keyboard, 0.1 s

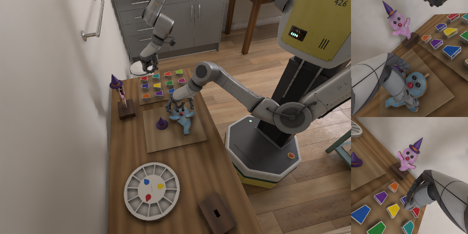R -162 562 775, 1 100 0, -89 0 -45, 0, tips 19 45 122, 20 56 124, 7 49 67, -12 47 60. L -15 638 580, 1 100 0, 99 -1 13, 91, tips 10 2 134, 26 -105 136, 6 -105 135, -11 -43 71. Camera 689, -5 77 63, 100 7 0

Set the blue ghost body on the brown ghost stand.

-
